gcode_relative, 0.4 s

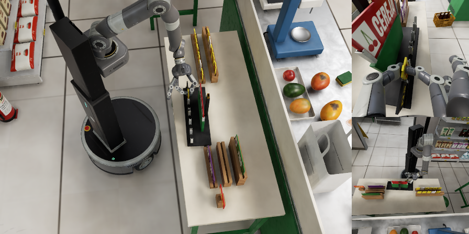R 292 -405 98, -36 -69 -63, -84 53 -9, 0, tips 0 -26 174, 30 103 172, 0 -4 165, -30 103 172. Base. Camera -464 -1206 1798, 31 37 -87, 75 -66 -1

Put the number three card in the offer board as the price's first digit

G91 G1 X-0.3 Y-0.1 Z-2.6
